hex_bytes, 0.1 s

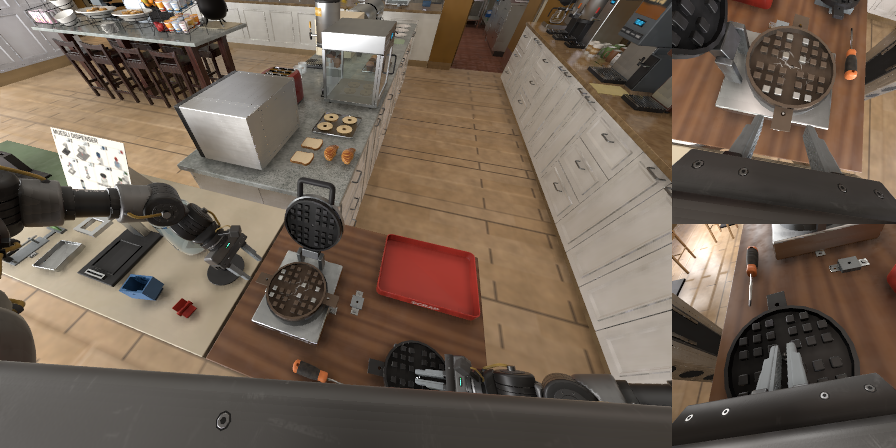R 225 718 54, -72 67 17, 23 0 97, 10. L -256 612 324, 53 83 -17, -31 0 -95, 56. Base. Camera 1611, 0 78 63, 100 0 0

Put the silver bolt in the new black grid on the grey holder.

7EE80380A800800800FFF8008008008008008007DA800800800
